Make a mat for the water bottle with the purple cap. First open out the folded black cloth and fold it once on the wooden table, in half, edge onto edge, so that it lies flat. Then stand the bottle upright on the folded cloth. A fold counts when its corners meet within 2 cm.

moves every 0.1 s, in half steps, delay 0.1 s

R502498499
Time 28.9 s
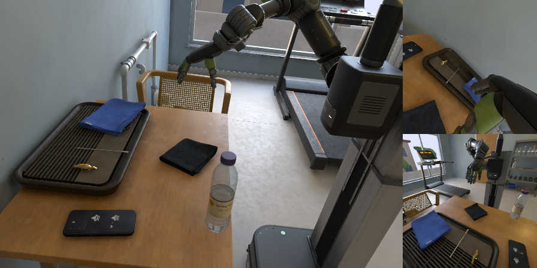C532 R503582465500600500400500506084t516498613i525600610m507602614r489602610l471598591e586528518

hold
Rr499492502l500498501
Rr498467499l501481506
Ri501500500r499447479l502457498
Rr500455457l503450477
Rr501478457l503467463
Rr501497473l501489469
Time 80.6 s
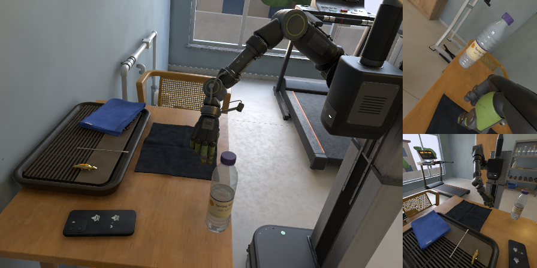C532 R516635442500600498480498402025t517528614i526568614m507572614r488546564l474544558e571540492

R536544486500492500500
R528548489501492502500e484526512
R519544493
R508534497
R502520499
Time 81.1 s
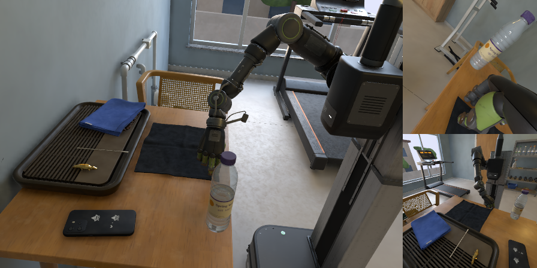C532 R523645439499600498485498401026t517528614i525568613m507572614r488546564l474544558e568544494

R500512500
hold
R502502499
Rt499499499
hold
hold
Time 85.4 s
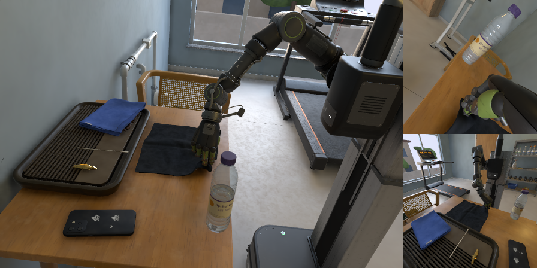C532 R517640443500600500477500403000t515547612i525550609m506555615r488548555l474545551e570542492

R450478548501526502500e499498517
R454480558501528502500
R464484566500530500500t509537477
R472486571500532500500
R480490577501534502500
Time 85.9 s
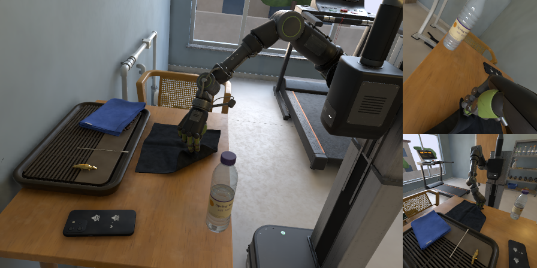C532 R505635455500600500457500410000t514546612i525550609m506555615r488548555l474545551e570541495

R490492577501534502500
R500494578500536500500
R508494576500536500500e520478542
R518498576500536500500e524478549
R529500572500536500500e528478551
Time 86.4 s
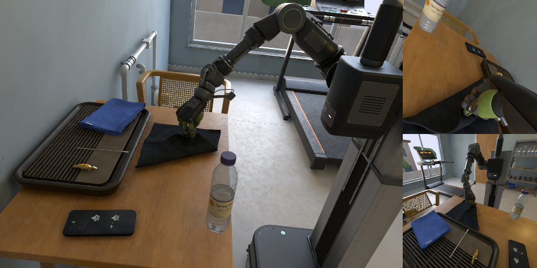C532 R502634474500600500432500427000t514546612i525550609m506555615r488548555l474545551e573536503

R539504565502536499500e533478555
R547508555503536501500e536484567
R556514547502532499500
R564520540500528500500
R565528532500524500500e550540611
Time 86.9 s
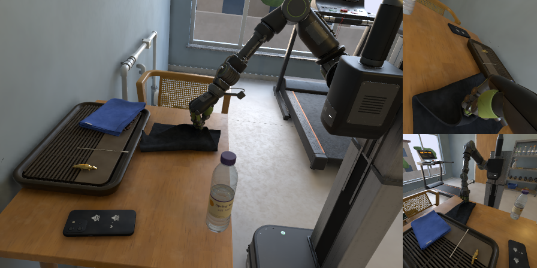C532 R512636490500600500413500450000t514546612i525550609m506555615r488548555l474545551e582532520

R563532524502522499500e550554604
R550528515502518499500t509537477e538548573
R538520507502512499500
R519510500500506500500
hold
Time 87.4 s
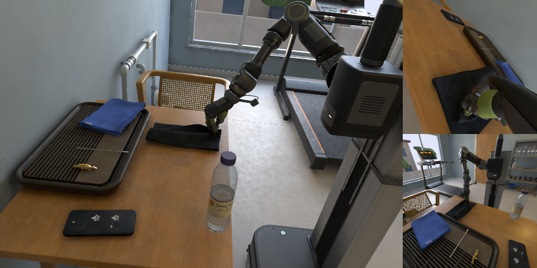C532 R525642496500600500406500466000t514546612i525550609m506555615r488548555l474545551e592543542

hold
R502500499
hold
R501500502496500500500
R502502506484500501500
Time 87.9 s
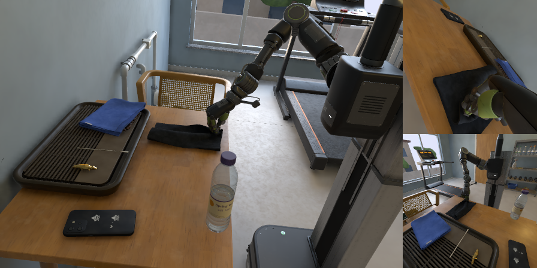C532 R526643496500600500406500467000t514546612i525550609m506555615r488548555l474545551e592544543

R502502511472500501500
R503504512463500502500
R504504514460500504500
R504506514457500504500
R504504514457500504500
